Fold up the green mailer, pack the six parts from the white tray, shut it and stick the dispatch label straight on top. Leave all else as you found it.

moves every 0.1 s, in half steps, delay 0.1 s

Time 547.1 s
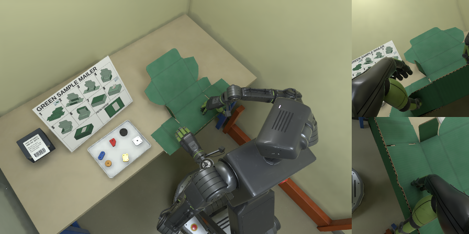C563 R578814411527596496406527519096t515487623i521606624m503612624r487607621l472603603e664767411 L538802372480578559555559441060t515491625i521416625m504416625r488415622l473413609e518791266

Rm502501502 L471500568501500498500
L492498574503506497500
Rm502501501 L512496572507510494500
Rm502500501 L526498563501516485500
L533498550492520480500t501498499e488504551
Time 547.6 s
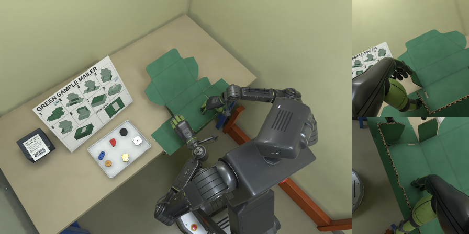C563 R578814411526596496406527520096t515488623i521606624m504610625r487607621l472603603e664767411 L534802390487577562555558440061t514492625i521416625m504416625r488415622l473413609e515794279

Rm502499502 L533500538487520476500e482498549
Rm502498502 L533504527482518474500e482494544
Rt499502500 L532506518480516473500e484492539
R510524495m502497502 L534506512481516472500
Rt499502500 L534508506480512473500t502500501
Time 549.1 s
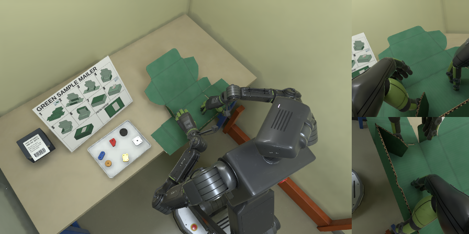C563 R577814411526596496406526520096t516492623i521606624m504608625r487607621l472603603e664767411 L540803396505583555555544429060t516491625i521416625m504416625r488415622l473413609e512794290

L463498461514480524500
Rm502493502 L464500446508480520500
L466500430501484515500
L475500433504482506500
Rt499501500m502492503 L484500450511476498500e522496457
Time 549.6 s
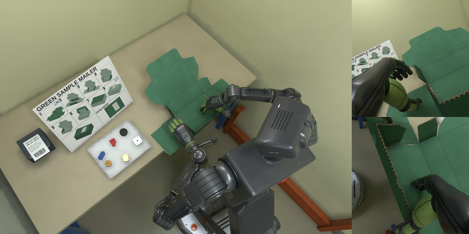C563 R577814411526596496406526520096t515491623i521606624m504608625r487607621l472603603e664767411 L530802381481577561557559443060t515491625i521416625m504416625r488415622l473413609e514792275

L492502463515472495500e536506473
Rm502492503 L497502473517470494500
Rm502491503 L498502476518470492500
Rt500501500 L498500476519472490500
L496500477519472490500
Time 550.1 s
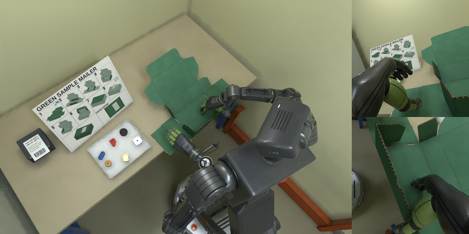C563 R577814411526596496406526520096t515491623i521606624m504608625r487607621l472603603e663767411 L528802372469569565573562470060t515491625i521416625m504416625r488415622l473413609e523793266

L496500477518470492500
Rm502490503 L498502476518470492500
Rm502490504 L500502477520472492500
L497500478518472492500
Rm502489504 L497500478518472492500e534508506
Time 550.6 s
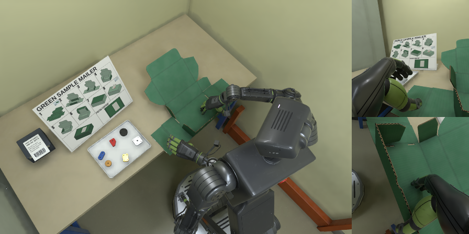C563 R577814411526596496406526520096t515492623i521606624m504608625r487607621l472603603e663767411 L526802365456559567581558502060t515491625i521416625m504416625r488415622l473413609e536796264

L497500478519472490500
Rm502489503 L497500478519470490500
L496500477518470492500
L497500478518472492500
L497500480518472492500
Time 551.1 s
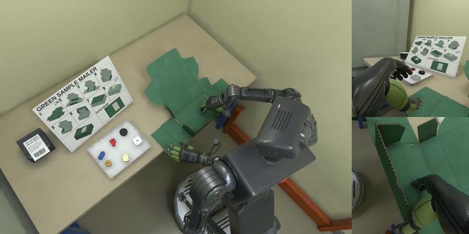C563 R577814411526596496405526520096t515492623i521606624m504607626r487607621l472603603e663767411 L525802358443553563581549532060t515491625i521416625m504416625r488415622l473413609e546797266

L497500480518472492500
Rm502489502 L497500480518472492500
L498500482516476491500
Rm502488502 L498500489510484495500
hold
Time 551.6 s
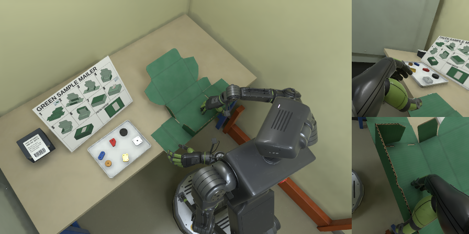C563 R577814411526596496406526520096t516491622i521606624m504607625r487607621l472603603e663767411 L524802352431547556572534561060t515491625i521416625m504416625r488415622l473413609e555798269

hold
hold
hold
Rm502487503
L501498504
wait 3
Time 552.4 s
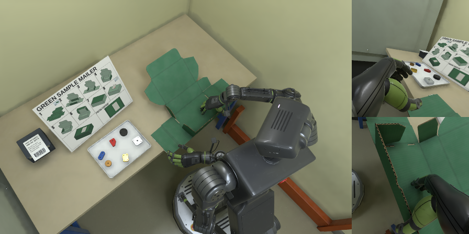C563 R577814411526596496406526520096t516491622i521606624m504607625r487607621l472603603e663767411 L524801352431547555571534562060t515491625i521416625m504416625r488415622l473413609e556798270

hold
Rm502486504
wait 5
Rm502486503
hold
hold
Rm502486502
hold
hold
hold
Rt500501501
Rm502489503
hold
Rm502490503
hold
Rm501490503
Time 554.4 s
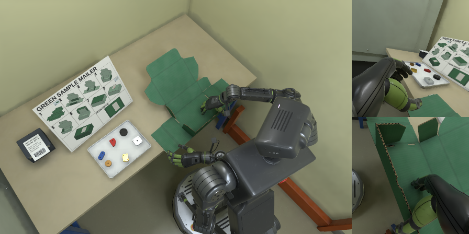C563 R577814411527596496406527519096t516491623i521606624m505605625r487607621l472603603e663767411 L524801352431547555571534562060t515491625i521416625m504416625r488415622l473413609e556798269

hold
Rm501491503
hold
hold
Rm501492503
hold
hold
Rm501493503
Rt499501500
hold
Rm501494502
hold
Rm500494502
hold
Rm500495502
Rm501495502 L499500502
hold
Rt500501500m501495502
Rm501496502
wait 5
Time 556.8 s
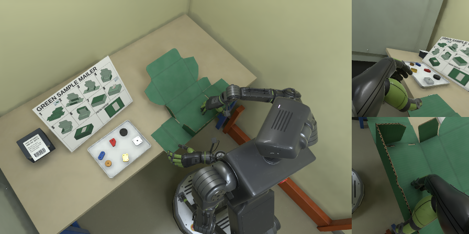C563 R578814411527596496406527519096t516491623i521606624m504606625r487607621l472603603e663767411 L524801352431547555571534562060t515491625i521416625m504416625r488415622l473413609e556798270

Rm501496502
hold
Rm501497502
Rm501497503
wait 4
Rm501498502
Lt500502500i500497500m500498500r500501500
Lt500508501i501492501m500493501r500516495l501507501
Lt500516500i502484500m501485501r501537478l503528495
Lt500517498i502485499m502482500r502539459l506547473
Lt500512497m502485499r502525457l505538455
Lt500506498i501494499m501492499r501508472l502516461
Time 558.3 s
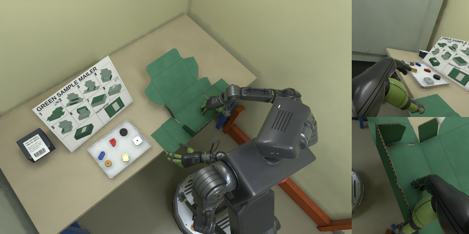C563 R578814411526596496406527519096t516491623i521606624m504606625r487607621l472603603e663767411 L524801352431547555571534562085t515504625i522403626m505405626r488445607l475434607e556798270

Rm502499502
Lt500501500l500498493
Lr500500498
Lt500496501i500504501m500503500r500500496l501500497
Rt499501500 L496518494t500483502i500514501m500512500
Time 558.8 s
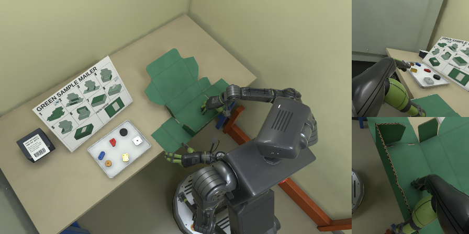C563 R578814411526596496406527519096t516491623i521606624m504606625r487607621l472603603e663767411 L524801352431546555571534562096t515512623i524394624m506394625r490460569l478461561e556798270

L488540485i500514501m500512500
L485560477t500494500i500510500m500512500
Rm501499501 L484570473t500497500m500505500
L482568479i500499500m500501500e479496488
L483560494t500492500i500502500m500502500r500499498l500500499
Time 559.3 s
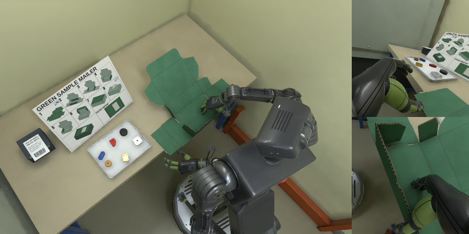C563 R578814411527596496406527520096t516492623i521606624m504606625r487607621l472603603e663767411 L521815346431546555571534562073t515497625i524410626m506409625r490460567l479461560e553797265

Rm501499502 L479542510t500499500i500500499m500501500r500499499l500499500
L477522523t500495500i500503500m500504500r500500499l500500499
L477498528499500497500t500503500i500499500m500501500r500500501l500500501
L480474527499500496500
L488452521503502492500i500499500
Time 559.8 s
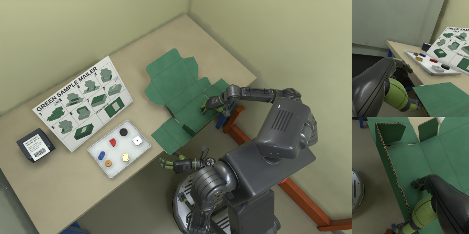C563 R578814411527596496406527519096t516492623i521606624m504606625r487607621l472603603e663767411 L516822350431547555571533562068t515494625i524411625m506411625r490460566l479461559e549798268

L497436514503504492500
L502434513500510489500
L501438520497514486500e487498500
L500446528491518484500e485502507
L500456534487524483500e484504513
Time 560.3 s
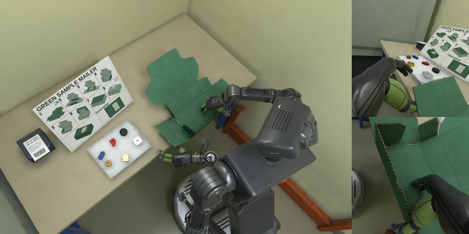C563 R578814411527596496406527519096t516492623i521606624m504607625r487607621l472603603e663767411 L516806355441554560580525555071t514496624i524410625m506411625r490460567l478461560e548798267

Rm501499503 L500464534487524483500t502499500
L501470532489520483500
L500480523493514489500
L500492511t502500500
hold
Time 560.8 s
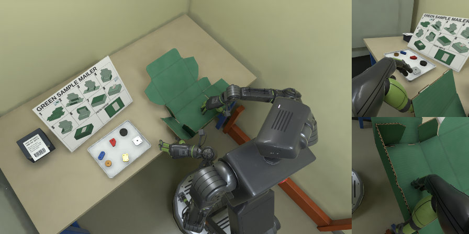C563 R578814411526596496406527519096t516492623i521606624m504606626r487607621l472603603e663767411 L517798362460566563591518538070t515495624i524410625m506411625r490460567l478461560e545799272

hold
hold
Rt498501500m501500501 L491502514501512492500t501503500i500498500m500497500
L482504525501526485500t502513500i500487500m500486500
L478504530502530482500t502517498i500487499m500483500
L479504533504530482500t501519496i500491499m500488500e436486489
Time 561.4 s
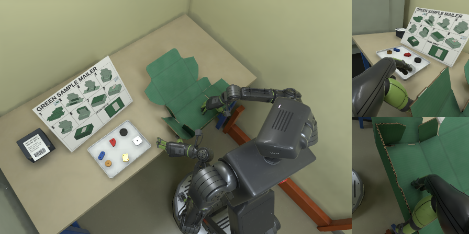C563 R578814411526596496406527519096t515492623i521606624m504606625r487607621l472603603e663767411 L515799365473568568596512526087t516504625i524401626m506402626r490460567l478461560e540798270

L481504534504532482500t500514495i500495499
Rt500500501 L479506535502534482500
L479504535503532480500t501505497
L481504534505532481500t502501499
L483506534502532482500t502499501
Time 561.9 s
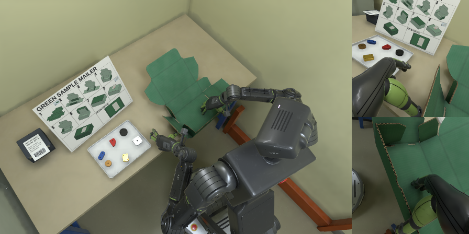C563 R578814411527596496406527519096t515490623i521606624m504606625r487607621l472603603e663767411 L511800374504567574600496498096t515520620i524396625m506394625r490460567l478461560e522793267

Rm501500502 L483506534501532481500t502497502e421460505
Rt500502500 L487508536497530480500t502496502e422460514
L491510535492530480500t502496502
Rt500502500 L495510537490530481500t502496502
L497510537488530481500t502496502
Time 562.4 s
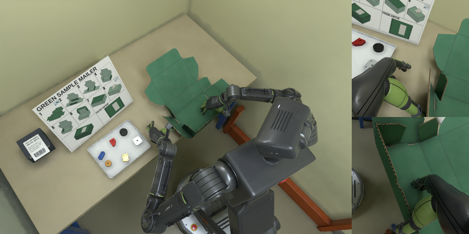C563 R578814411527596496406527519096t515491623i521606624m504606625r487607621l472603603e664767411 L508803384541564566591477466096t515515622i524396625m506394625r490460567l478461560e502783269

Rm501501501 L497510537489530479500
L497510537490530479500
L495510537490530481500t503498501
Rm501502502 L497510537490530481500
L499510538490530479500
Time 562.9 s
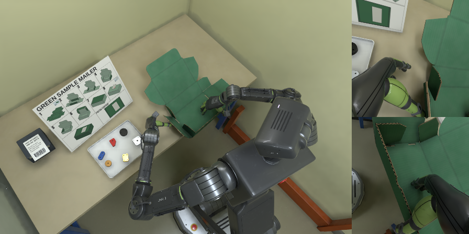C563 R578814411527596496406527519096t516491623i521606624m504606625r487607621l472603603e663767411 L508806392568559543572457445096t515512623i524396625m506394625r490460567l478461560e489776281

L499510538490530479500
L503508539492530480500t502500500
L508508537497528480500
L514504533504526476500
L521502529510524474500
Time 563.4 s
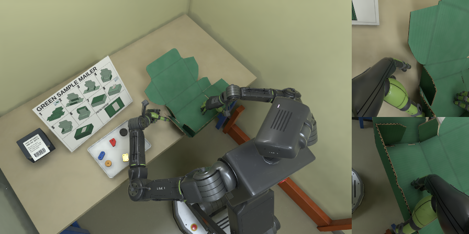C563 R577814411527596496406527519096t516491623i521606624m504605625r487607621l472603603e663767411 L509808402587545518544442431096t515512623i524396625m506394625r490460567l478461560e488775298

Rm501503501 L524500528511522474500
L525500526511518474500
L531490514515506482500
Rm501504501 L539482497518492492500
L543476482515480499500
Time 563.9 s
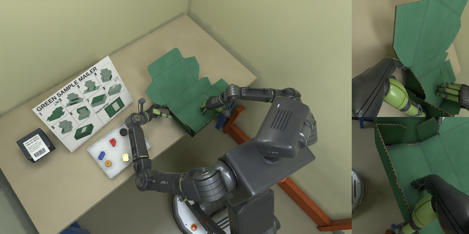C563 R577814411527596496406527519096t516491623i521606624m505605625r487607621l472603603e664767411 L516807407597524510522446419096t516512623i523396625m506394625r490460567l478461560e494780309

L542472473510472502500i500498499
L540474472503468499500
L538478478494468493500i501498499
L534486489492466497500i501497499
L533494497492466505500
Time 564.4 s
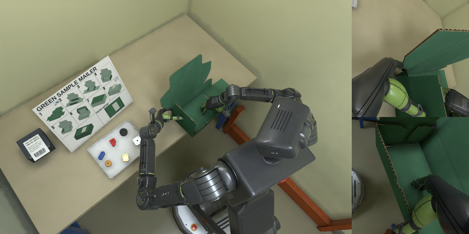C563 R578814411527596496406527519096t516491623i521606624m504606625r487607621l472603603e664767411 L526800402590522537542448426096t516512623i524396625m506393625r490460567l478461560e496783291

Rm500505501 L531500503492468510500t500499500i500496499
L530502505495468515500
L528506506501470520500
L528510506506474525500i500501501m500503501
L526514505508480531500t499499499m500504500
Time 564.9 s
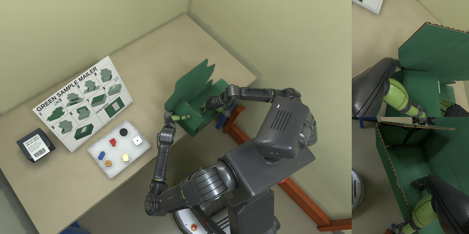C563 R578814411527596496406527519096t516491623i521606624m504606625r487607621l472603603e664767411 L531800403572533561569454443096t517512623i523391623m507392625r490460567l478461560e505790286

L522516504509486533500i501504502m500503500
L516516504508490535500t498500499i502504502m499500500
Rm501506501 L510514502506490536500t496498500i502505502m500498500
L501508503500482530500t498497501i502506502
Rm501507501 L493502502492472521500t495496501i502506502
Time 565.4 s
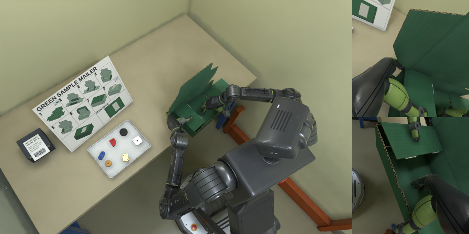C563 R578814411527596496406527519096t516491623i521606624m504606625r487607621l472603603e664767411 L532804402551546572586480452096t519512622i523392623m506394625r490460567l478461560e520797283

Rt499501500 L485500501488466515500t495496501i502505502
L483502500487466512500e554514526
Rt499499500 L489506496482468508500t495496501e524508534
Rt500497500 L493508491477468504500i499498499e502504541
Rt500496500 L495508490476468502500i499497499e493500549
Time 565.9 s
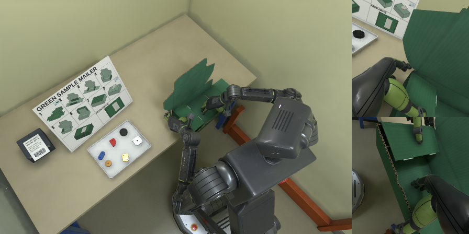C563 R578814411526596496406527519096t515491623i521606624m504607625r487607621l472603603e664767411 L529804401524558577597484482096t517511622i525398625m506393625r490460567l478461560e534801289

Rm500505501 L497508490476470502500e489498553
Rt501500501 L500512487475470499500t496496500e489496553
Rt501500500 L502516484476468496500e494496551
Rm500505500 L504520482479466492500e515498542
Rt500502501m500504500 L505526481482468491500
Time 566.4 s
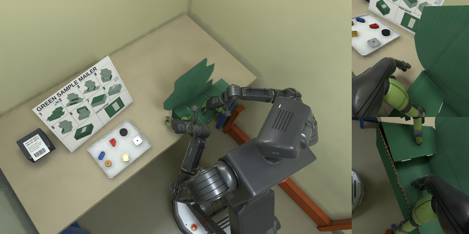C563 R578813411526596496406527519096t515485622i521606624m504607626r487607621l472603603e664767411 L529806397505572569597480515096t516510622i524395624m506393625r490460567l478461560e532801301

Rt500504501 L508530477484470490500
L509532476487474489500
Rt499504501 L505524485491486495500
Rt499504502m500503501 Lt494498500
L499508497496500501500
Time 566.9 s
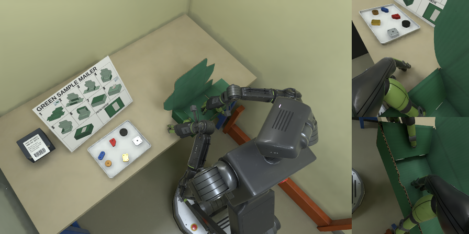C563 R578814411527596496406527519096t516487622i521606624m504608625r487607621l472603603e664767411 L530811392496577564589474537096t517509622i524395624m506394625r490460567l478461560e541802305

hold
Rm500503501
Rm500503501 Lt499502501
hold
Rm500503501 Lt499501501i499499500m499500500r500503509l500500502
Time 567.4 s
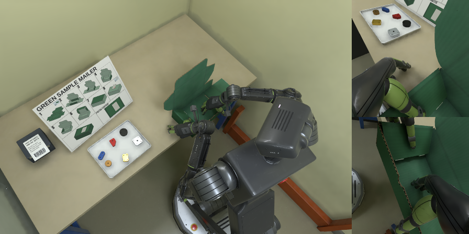C563 R578814411526596496406527519096t515490624i521606624m504607625r487607621l472603603e664767411 L530811392496577563589474538096t516511622i524395624m506394625r490460567l478461560e541802305

Rt499500499 Li498499500m498500500r499494534l501501522
Rt499499499 Li497499500r496460553l498480544
Lr498435542l492445541
Rt500498500 Li499500500m499500500r499443518l492441520
Rm500503501 Lr501474502l496461499
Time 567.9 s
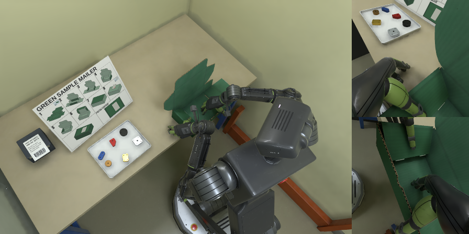C563 R578814411526596496406527519096t515489623i521606624m504607625r487607621l472603603e664767411 L531812392496578563589474537096t517515622i521395625m504394625r487412624l474425609e541802305

Lt498496501r500490498l500484495
Li500504501m500505500r500501499l501509502
L505502504500498500500t498497501l501516504
Rt500503501m500502501 L513502505500496500500i500507501m500505500r500504500l500499500
L519502507498496499500t498498501i500506500m500505500r500504500l500501501
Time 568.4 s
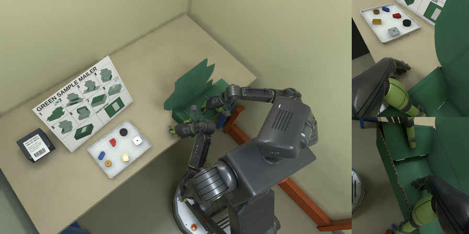C563 R578814411527596496406527519096t515486622i521606624m504607625r487607621l472603603e664767411 L531812392496578563589474538096t517514622i521398625m504397625r488398622l472411608e542802306

L519500507498496499500m500505500r500504500l500508501
L519498507500496500500i500504500m500505500r500504500l500510502
Rt500503501 L519500505500496500500i500505500m500505500r500504500l500506500
Li500505500m500505500r500504500l500504500
Rm500501502 L501500503i500504500m500505500r500504500l500504500
